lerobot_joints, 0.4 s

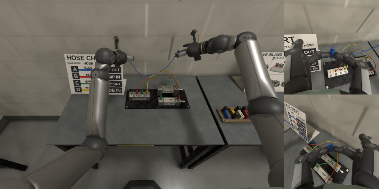R joints 58 34 -20 69 -71 -17 143, 788 -236 341, 63 55 -55, 64 -77 -3, 6, tips 0 -14 129, 23 78 145, 0 10 131, -23 78 145. L joints 33 -10 -3 98 -15 -72 98, 764 77 332, 82 -25 -51, -26 -96 6, 6, tips 0 14 129, 23 -80 144, 0 -10 131, -23 -78 145. Torso joints 847. Base. Camera 135 -4 721, 66 -2 -75, -3 -100 0
{"right_j1.pos": 58.4, "right_j2.pos": 33.7, "right_j3.pos": -19.8, "right_j4.pos": 68.6, "right_j5.pos": -70.8, "right_j6.pos": -16.9, "right_j7.pos": 142.7, "right_grip.pos": 5, "right_thumb_x.pos": 0.0, "right_thumb_y.pos": -14.2, "right_thumb_z.pos": 128.8, "right_index_x.pos": 23.0, "right_index_y.pos": 77.8, "right_index_z.pos": 144.7, "right_middle_x.pos": 0.0, "right_middle_y.pos": 9.9, "right_middle_z.pos": 131.0, "right_ring_x.pos": -23.0, "right_ring_y.pos": 78.0, "right_ring_z.pos": 145.5, "left_j1.pos": 32.9, "left_j2.pos": -9.7, "left_j3.pos": -3.3, "left_j4.pos": 97.6, "left_j5.pos": -15.0, "left_j6.pos": -72.3, "left_j7.pos": 98.0, "left_grip.pos": 5, "left_thumb_x.pos": 0.0, "left_thumb_y.pos": 14.0, "left_thumb_z.pos": 129.1, "left_index_x.pos": 23.0, "left_index_y.pos": -80.4, "left_index_z.pos": 144.4, "left_middle_x.pos": 0.0, "left_middle_y.pos": -10.2, "left_middle_z.pos": 131.2, "left_ring_x.pos": -23.0, "left_ring_y.pos": -77.9, "left_ring_z.pos": 145.5, "t1.pos": 846.9, "forward.pos": 0.0, "left.pos": 0.0, "turn_left.pos": 0.0}

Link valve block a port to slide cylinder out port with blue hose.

{"right_j1.pos": 62.0, "right_j2.pos": 30.1, "right_j3.pos": -22.9, "right_j4.pos": 58.7, "right_j5.pos": -66.4, "right_j6.pos": -14.9, "right_j7.pos": 134.2, "right_grip.pos": 0, "right_thumb_x.pos": 0.0, "right_thumb_y.pos": -6.6, "right_thumb_z.pos": 124.3, "right_index_x.pos": 23.0, "right_index_y.pos": 78.5, "right_index_z.pos": 144.8, "right_middle_x.pos": 0.0, "right_middle_y.pos": -2.0, "right_middle_z.pos": 123.6, "right_ring_x.pos": -23.0, "right_ring_y.pos": 78.6, "right_ring_z.pos": 144.7, "left_j1.pos": 36.6, "left_j2.pos": -8.5, "left_j3.pos": -3.4, "left_j4.pos": 89.4, "left_j5.pos": -14.3, "left_j6.pos": -66.2, "left_j7.pos": 96.9, "left_grip.pos": 0, "left_thumb_x.pos": 0.0, "left_thumb_y.pos": 6.4, "left_thumb_z.pos": 124.8, "left_index_x.pos": 23.0, "left_index_y.pos": -80.0, "left_index_z.pos": 144.6, "left_middle_x.pos": 0.0, "left_middle_y.pos": 0.9, "left_middle_z.pos": 125.2, "left_ring_x.pos": -23.0, "left_ring_y.pos": -78.5, "left_ring_z.pos": 144.7, "t1.pos": 846.9, "forward.pos": 0.0, "left.pos": 0.0, "turn_left.pos": 0.0}
